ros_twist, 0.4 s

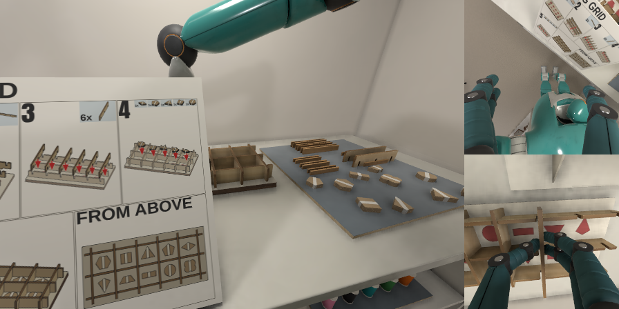R 513 -245 81, 7 4 -100, 55 83 7, 0, tips 0 -9 144, 12 8 145, -12 8 146. L 338 154 454, 0 0 -100, 0 -100 0, 126, tips 0 75 145, 12 -74 147, -12 -74 147. Base. Head -46 25. Camera 171 -66 264, 63 -65 -42, -72 -70 0

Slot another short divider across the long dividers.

right_twist: {linear: {x: -0.001, y: 0.000, z: -0.015}, angular: {x: 0.00, y: 0.00, z: 0.00}}
right_gripper: {position: 0.000}
right_thumb: {thumb_x: 0.000, thumb_y: 0.000, thumb_z: 0.000}
right_index: {index_x: 0.000, index_y: 0.000, index_z: 0.000}
right_middle: {middle_x: 0.000, middle_y: 0.000, middle_z: 0.000}
left_twist: {linear: {x: 0.000, y: 0.000, z: 0.000}, angular: {x: 0.00, y: 0.00, z: 0.00}}
left_gripper: {position: 0.126}
left_thumb: {thumb_x: 0.000, thumb_y: 0.000, thumb_z: 0.000}
left_index: {index_x: 0.000, index_y: 0.000, index_z: 0.000}
left_middle: {middle_x: 0.000, middle_y: 0.000, middle_z: 0.000}
cmd_vel: {linear: {x: 0.000, y: 0.000}, angular: {z: 0.000}}
head: {pan: 0.00, tilt: 0.00}
